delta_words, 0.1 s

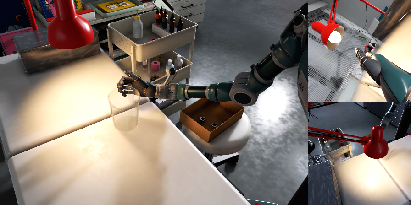R -104 647 818, -62 -22 -75, -76 -8 65, 0, tips 65 95 79, 23 80 105, 5 84 111, -14 78 106, -32 68 91. Camera 1387, 1 65 76, 100 -1 0

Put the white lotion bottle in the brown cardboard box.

R right 19 up 2 away 36 tipaway 0t499501499i500500500m500500500r500500500l500500500
